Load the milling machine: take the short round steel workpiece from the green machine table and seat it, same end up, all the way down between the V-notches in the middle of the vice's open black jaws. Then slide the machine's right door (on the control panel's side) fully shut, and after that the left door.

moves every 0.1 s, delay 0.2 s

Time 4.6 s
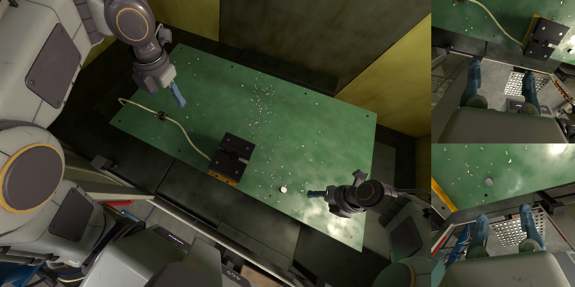C569 R582633252499600499590500456054e543537228 L466578313500600500589500455072e451526255

R486561518
R487558518
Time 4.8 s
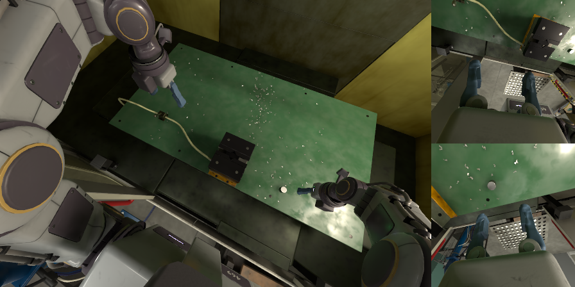C569 R580643255499600499590500456054e547542232 L466578313500600500589500455072e451526255

R488550515
R491539512
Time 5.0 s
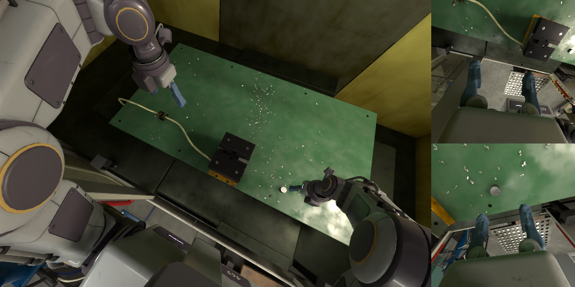C569 R577655259500600499590500456054e549548236 L465578313500600500589500455072e451526255

R494524508
R497512504
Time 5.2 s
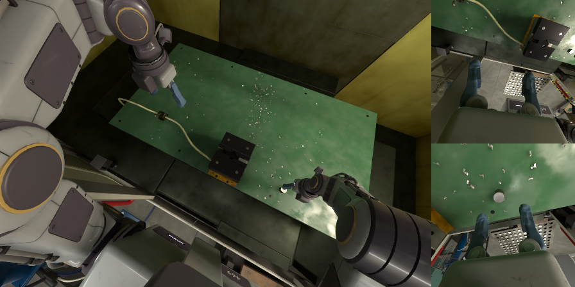C569 R576661260499600499590500456054e550554239 L466578313500600500589500455072e451526255

hold
hold
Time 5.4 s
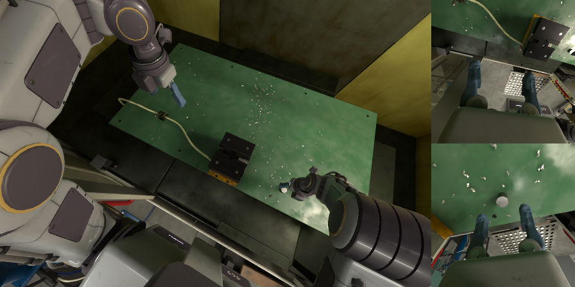C569 R576663261500600499590500456054e550556241 L466578313500600500589500455072e451526255

hold
R500509500
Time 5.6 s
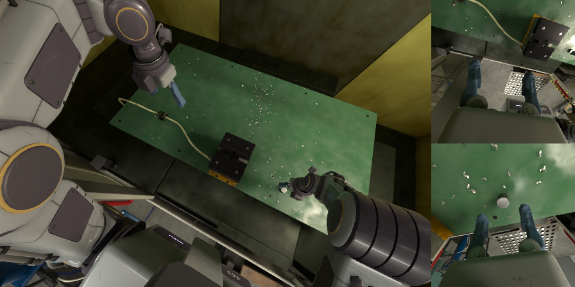C569 R575663261500600500590500456054e550556241 L466578313500600500589500455072e451526255

R500517500
R500524500
R500524500
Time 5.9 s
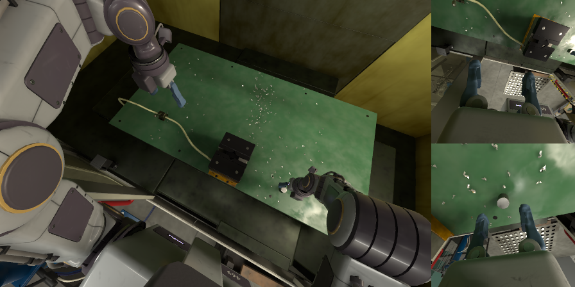C569 R575665261500600499590500456054e551558241 L466578313500600500589500455072e451526255

R500523500
R500520500
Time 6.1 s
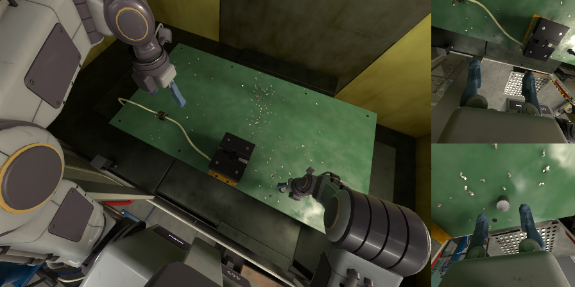C569 R575668261500600499590500456054e552561243 L465578313500600500589500455072e451526255

R500514500
hold
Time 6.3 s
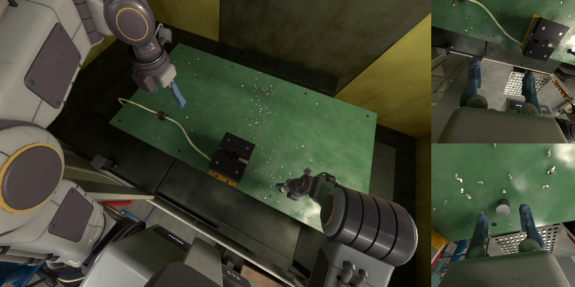C569 R575672261499600499590500455054e553564243 L465578313500600500589500455072e451526255

hold
R500500500500500500460
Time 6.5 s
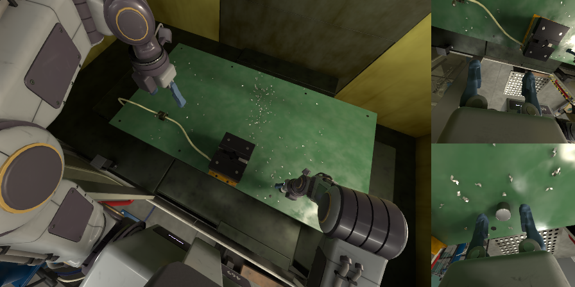C569 R576674261500600500590500455054e553565244 L465578313500600500589500455072e451526255

R500500500500500500460
R500500500500500500460
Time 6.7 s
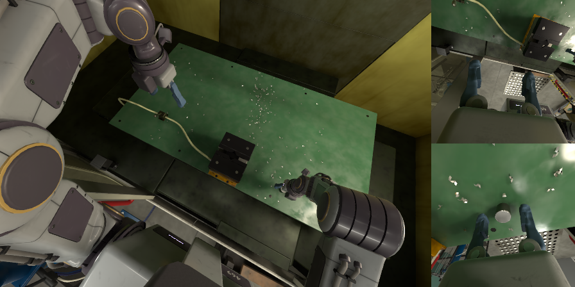C569 R576675261500600500590500455054e553565244 L466578313500600500589500455072e451526255

R500500500500500500460
R500500500500500500460
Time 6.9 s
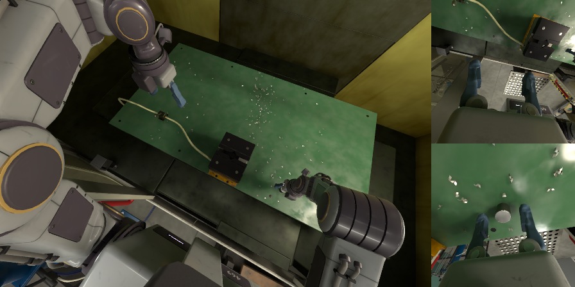C569 R576675261500600500590500455046e553565244 L466578313500600500589500455072e451526255

R500500500500500500463
hold
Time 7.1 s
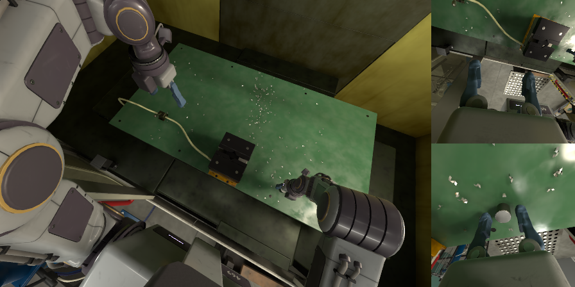C569 R576675261500600500590500455033e553565244 L465578313500600500589500455072e451526255

hold
hold
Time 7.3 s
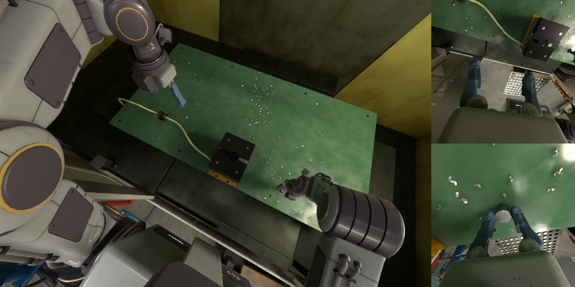C569 R575675261500600500590500455026e553565244 L465578313500600500589500455072e451526255

hold
hold
